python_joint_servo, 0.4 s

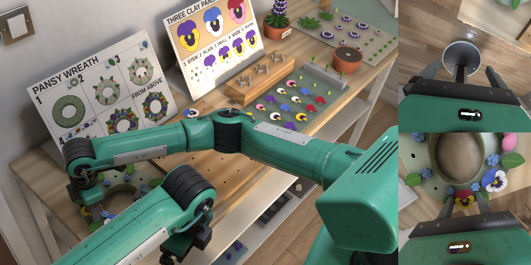R joints 72 13 -75 69 -111 93 -11, 690 -33 52, 1 0 -100, -90 44 -1, 55. L joints 93 21 -78 128 -80 99 -72, 359 22 232, -1 0 -100, 0 -100 0, 110. Torso joints 580. Base. Camera 144 382 1019, 34 -60 -72, -85 -53 4
right.servo_j([1.260, 0.220, -1.301, 1.204, -1.933, 1.631, -0.189])
right.gripper.move(0.055)
left.servo_j([1.618, 0.367, -1.358, 2.235, -1.389, 1.724, -1.255])
left.gripper.move(0.110)
torso.move(0.580)
base.move(0.000, 0.000, 0.000)

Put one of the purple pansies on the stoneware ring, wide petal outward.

right.servo_j([1.279, 0.224, -1.291, 1.216, -1.919, 1.653, -0.183])
